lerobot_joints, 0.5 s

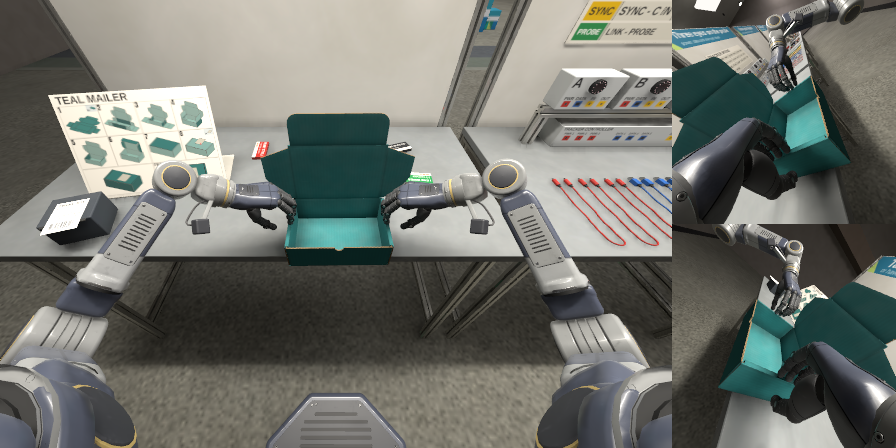R joints 51 55 -59 87 92 -78 -54, 511 -149 948, 15 26 -95, 24 93 29, 29, tips 15 25 124, 21 68 125, 4 70 125, -13 68 122, -28 71 109. L joints 53 59 -66 88 95 -72 -52, 510 137 947, 14 -26 -95, -26 92 -29, 28, tips 15 -26 124, 21 -68 125, 4 -69 124, -12 -68 121, -28 -71 109. Torso joints 541. Base. Head 0 49. Camera 104 0 1400, 66 0 -75, 0 -100 0
{"right_j1.pos": 51.3, "right_j2.pos": 55.2, "right_j3.pos": -59.1, "right_j4.pos": 87.4, "right_j5.pos": 91.7, "right_j6.pos": -77.7, "right_j7.pos": -54.0, "right_grip.pos": 30, "right_thumb_x.pos": 14.9, "right_thumb_y.pos": 25.4, "right_thumb_z.pos": 124.2, "right_index_x.pos": 20.9, "right_index_y.pos": 68.3, "right_index_z.pos": 125.3, "right_middle_x.pos": 3.9, "right_middle_y.pos": 69.7, "right_middle_z.pos": 125.3, "right_ring_x.pos": -12.8, "right_ring_y.pos": 68.4, "right_ring_z.pos": 121.6, "right_little_x.pos": -27.8, "right_little_y.pos": 70.6, "right_little_z.pos": 108.8, "left_j1.pos": 53.0, "left_j2.pos": 59.1, "left_j3.pos": -66.0, "left_j4.pos": 88.4, "left_j5.pos": 95.5, "left_j6.pos": -71.6, "left_j7.pos": -51.6, "left_grip.pos": 29, "left_thumb_x.pos": 15.3, "left_thumb_y.pos": -25.6, "left_thumb_z.pos": 123.9, "left_index_x.pos": 21.0, "left_index_y.pos": -68.3, "left_index_z.pos": 125.2, "left_middle_x.pos": 3.8, "left_middle_y.pos": -69.1, "left_middle_z.pos": 123.9, "left_ring_x.pos": -12.5, "left_ring_y.pos": -68.4, "left_ring_z.pos": 121.2, "left_little_x.pos": -27.7, "left_little_y.pos": -70.8, "left_little_z.pos": 109.4, "t1.pos": 541.2, "forward.pos": 0.0, "left.pos": 0.0, "turn_left.pos": 0.0, "pan.pos": 0.1, "tilt.pos": 48.7}

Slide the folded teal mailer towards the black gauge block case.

{"right_j1.pos": 45.3, "right_j2.pos": 59.5, "right_j3.pos": -57.5, "right_j4.pos": 78.9, "right_j5.pos": 92.3, "right_j6.pos": -78.4, "right_j7.pos": -55.5, "right_grip.pos": 30, "right_thumb_x.pos": 15.3, "right_thumb_y.pos": 25.3, "right_thumb_z.pos": 123.6, "right_index_x.pos": 20.9, "right_index_y.pos": 68.1, "right_index_z.pos": 125.3, "right_middle_x.pos": 4.1, "right_middle_y.pos": 70.1, "right_middle_z.pos": 128.0, "right_ring_x.pos": -12.9, "right_ring_y.pos": 68.6, "right_ring_z.pos": 121.7, "right_little_x.pos": -27.8, "right_little_y.pos": 70.7, "right_little_z.pos": 108.8, "left_j1.pos": 47.1, "left_j2.pos": 62.4, "left_j3.pos": -64.1, "left_j4.pos": 80.2, "left_j5.pos": 96.0, "left_j6.pos": -72.8, "left_j7.pos": -53.3, "left_grip.pos": 29, "left_thumb_x.pos": 15.4, "left_thumb_y.pos": -25.4, "left_thumb_z.pos": 123.9, "left_index_x.pos": 21.1, "left_index_y.pos": -68.1, "left_index_z.pos": 124.9, "left_middle_x.pos": 4.0, "left_middle_y.pos": -67.2, "left_middle_z.pos": 128.2, "left_ring_x.pos": -12.5, "left_ring_y.pos": -67.9, "left_ring_z.pos": 121.1, "left_little_x.pos": -27.8, "left_little_y.pos": -70.8, "left_little_z.pos": 109.4, "t1.pos": 539.9, "forward.pos": -0.1, "left.pos": 0.0, "turn_left.pos": 0.0, "pan.pos": 0.0, "tilt.pos": 48.7}
